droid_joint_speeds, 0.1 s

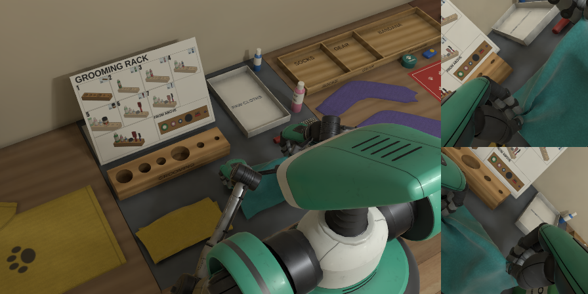R joints 19 70 -34 132 37 -66 49, 414 -231 126, 0 -2 -100, 99 12 -1, 0, tips 15 42 123, 20 56 126, 2 52 124, -13 48 122, -28 49 109. L joints 26 10 -53 104 3 -78 38, 434 -67 62, 1 -3 -100, -95 33 -2, 2, tips 16 -42 122, 21 -58 125, 4 -59 125, -13 -54 122, -27 -56 109. Torso joints 313. Base. Camera -240 456 1272, 53 -35 -77, -53 -85 3

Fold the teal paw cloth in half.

[0.01, 0.03, 0.03, 0.04, 0.04, -0.02, 0.01, 1.00, 0.000, 0.000, 0.000, 0.000, 0.000, 0.000, 0.000, 0.000, 0.000, 0.000, 0.000, 0.000, 0.000, 0.000, 0.000, 0.00, 0.07, 0.06, 0.20, 0.06, -0.14, -0.04, 1.00, 0.000, 0.000, 0.000, 0.000, 0.000, 0.000, 0.000, 0.000, 0.000, 0.000, 0.000, 0.000, 0.000, 0.000, 0.000, 0.000, 0.000, 0.000, 0.00]
